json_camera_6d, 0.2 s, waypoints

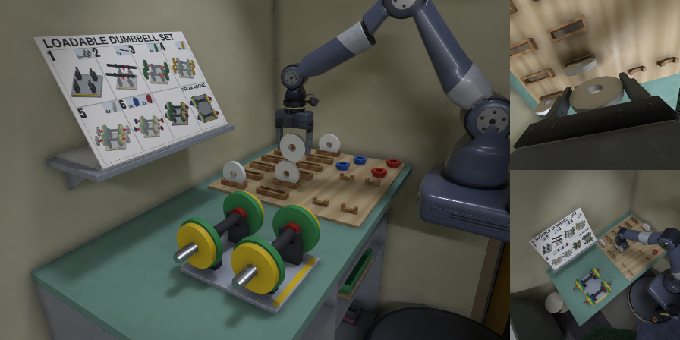R 123 -69 1134, 3 93 37, 82 19 -54, 89. Base. Camera 517, -3 -93 -37
{"arm": {"position": [0.123, -0.069, 1.134], "rotation": [0.572, -0.318, 0.756, 0.820, 0.193, -0.539], "gripper": 0.089}, "base": [0.000, 0.000, 0.000]}

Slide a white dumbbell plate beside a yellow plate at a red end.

{"arm": {"position": [0.110, -0.050, 1.105], "rotation": [0.571, -0.317, 0.757, 0.820, 0.186, -0.541], "gripper": 0.079}, "base": [0.000, 0.000, 0.000]}
